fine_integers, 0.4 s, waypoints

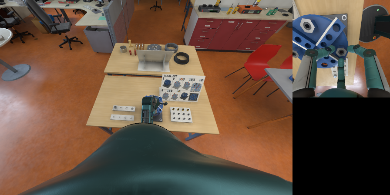R 443 -93 205, 0 0 -100, -74 67 0, 38, tips 0 -28 153, 24 14 153, -24 14 153. Camera 99 -6 964, 52 -5 -85, -9 -100 0
44324,-9316,20536,12704,-28714,65,3845,0,-2759,15262,2367,1367,15267,-2394,1382,15268

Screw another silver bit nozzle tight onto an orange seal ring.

44298,-9295,20151,16378,-26794,-18,3834,0,-2689,15257,2339,1392,15272,-2400,1370,15274
